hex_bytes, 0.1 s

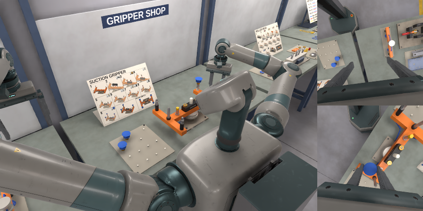R 322 665 1054, 0 100 -1, -90 0 43, 48. L -475 511 569, 0 100 0, -83 0 -56, 128. Base. Camera 887, -1 59 81, 100 2 0

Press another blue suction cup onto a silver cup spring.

75B76483C800800800B328017FC7FE800800800000800800800
